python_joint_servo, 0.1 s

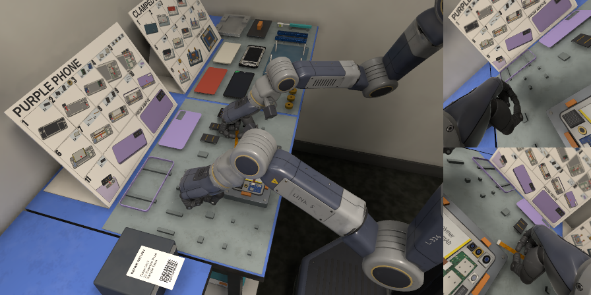R joints 41 30 -71 90 16 -65 22, 527 -116 -4, -1 0 -100, 98 21 -1, 0, tips 17 36 106, 19 54 107, 7 44 66, -10 41 59, -21 40 53. L joints -6 18 -3 96 -5 -76 8, 531 148 35, 0 0 -100, -100 0 0, 0, tips 18 -40 106, 19 -51 107, 7 -44 64, -10 -43 57, -22 -41 52. Torso joints 580. Base. Camera 346 537 636, 23 -67 -71, -95 -30 -3
right.servo_j([0.721, 0.526, -1.236, 1.578, 0.282, -1.139, 0.377])
right.gripper.move(0.000)
right.move_thumb(0.017, 0.036, 0.106)
right.move_index(0.019, 0.054, 0.107)
right.move_middle(0.007, 0.044, 0.066)
right.move_ring(-0.010, 0.041, 0.059)
right.move_little(-0.021, 0.040, 0.053)
left.servo_j([-0.096, 0.305, -0.055, 1.669, -0.079, -1.333, 0.144])
left.gripper.move(0.000)
left.move_thumb(0.018, -0.040, 0.106)
left.move_index(0.019, -0.051, 0.107)
left.move_middle(0.007, -0.044, 0.064)
left.move_ring(-0.010, -0.043, 0.057)
left.move_little(-0.022, -0.041, 0.052)
torso.move(0.580)
base.move(0.000, 0.000, 0.000)

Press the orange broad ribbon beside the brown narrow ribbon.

right.servo_j([0.721, 0.527, -1.234, 1.586, 0.283, -1.147, 0.378])
right.move_thumb(0.018, 0.039, 0.105)
right.move_index(0.020, 0.051, 0.106)
right.move_middle(0.007, 0.045, 0.065)
right.move_ring(-0.010, 0.041, 0.057)
left.move_thumb(0.018, -0.044, 0.104)
left.move_index(0.020, -0.047, 0.106)
left.move_ring(-0.010, -0.042, 0.057)
left.move_little(-0.021, -0.040, 0.053)
